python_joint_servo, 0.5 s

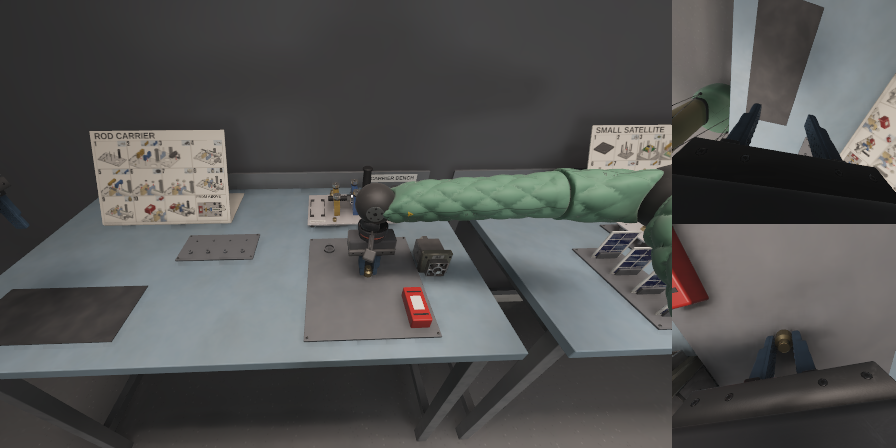R joints 90 41 -100 122 -96 81 -100, 615 -84 19, 0 0 -100, -4 100 0, 23. L joints 77 96 -65 117 97 -100 -65, 527 638 215, 0 0 -100, 100 6 0, 62. Torso joints 623. Base. Head 0 38. Camera 146 4 539, 79 0 -62, 0 -100 0
right.servo_j([1.568, 0.716, -1.748, 2.138, -1.674, 1.417, -1.751])
right.gripper.move(0.023)
left.servo_j([1.338, 1.680, -1.130, 2.046, 1.689, -1.738, -1.131])
left.gripper.move(0.062)
torso.move(0.623)
base.move(0.000, 0.000, 0.000)
head.move(-0.003, 0.658)

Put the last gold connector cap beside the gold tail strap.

right.servo_j([1.582, 0.714, -1.734, 2.136, -1.653, 1.431, -1.753])
right.gripper.move(0.000)
